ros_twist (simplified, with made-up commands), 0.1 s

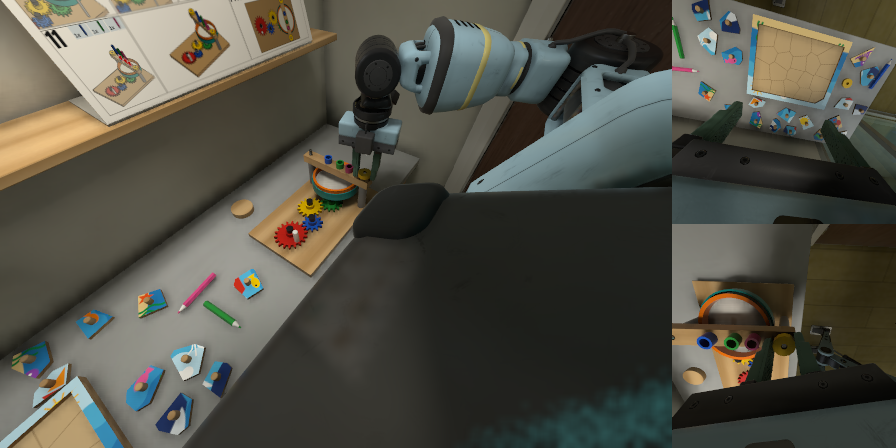R 373 -448 885, 0 0 -100, -96 -27 0, 29. L 490 249 1004, 0 0 -100, 0 100 0, 110. Base. Head -55 52. Camera 178 -62 1238, 36 -51 -78, -82 -58 0

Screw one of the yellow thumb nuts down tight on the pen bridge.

right_twist: {linear: {x: 0.000, y: 0.000, z: 0.000}, angular: {x: 0.01, y: 0.00, z: -0.65}}
right_gripper: {position: 0.000}
left_twist: {linear: {x: 0.000, y: 0.000, z: 0.000}, angular: {x: 0.00, y: 0.00, z: 0.00}}
left_gripper: {position: 0.110}
cmd_vel: {linear: {x: 0.000, y: 0.000}, angular: {z: 0.00}}
head: {pan: 0.00, tilt: 0.00}
